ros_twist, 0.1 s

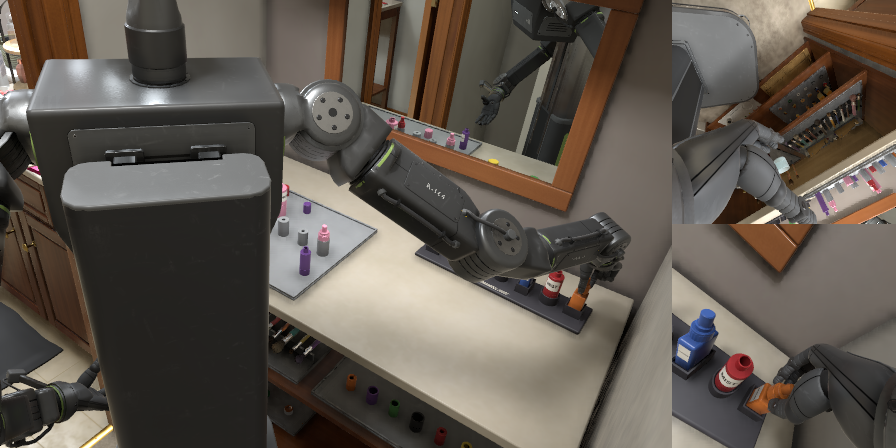R 73 -806 909, 0 0 -100, 52 -85 0, 16, tips 13 25 105, 20 52 106, 5 54 105, -9 36 47, -18 35 43. L 146 114 815, 64 -73 22, -5 25 97, 81, tips 13 10 103, 18 -89 104, 3 -90 105, -11 -90 102, -24 -88 86. Base. Camera -620 -2 1621, 78 -28 -56, -28 -96 8

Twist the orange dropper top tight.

right_twist: {linear: {x: 0.009, y: -0.005, z: -0.006}, angular: {x: 0.00, y: 0.00, z: 0.00}}
right_gripper: {position: 0.001}
right_thumb: {thumb_x: 0.005, thumb_y: 0.015, thumb_z: -0.010}
right_index: {index_x: 0.000, index_y: -0.010, index_z: 0.000}
right_middle: {middle_x: 0.000, middle_y: 0.000, middle_z: 0.000}
right_ring: {ring_x: 0.000, ring_y: 0.000, ring_z: 0.000}
right_little: {little_x: 0.000, little_y: 0.000, little_z: 0.000}
left_twist: {linear: {x: 0.000, y: 0.000, z: 0.000}, angular: {x: 0.00, y: 0.00, z: 0.00}}
left_gripper: {position: 0.081}
left_thumb: {thumb_x: 0.000, thumb_y: 0.000, thumb_z: 0.000}
left_index: {index_x: 0.000, index_y: 0.000, index_z: 0.000}
left_middle: {middle_x: 0.000, middle_y: 0.000, middle_z: 0.000}
left_ring: {ring_x: 0.000, ring_y: 0.000, ring_z: 0.000}
left_little: {little_x: 0.000, little_y: 0.000, little_z: 0.000}
cmd_vel: {linear: {x: 0.000, y: 0.000}, angular: {z: 0.00}}
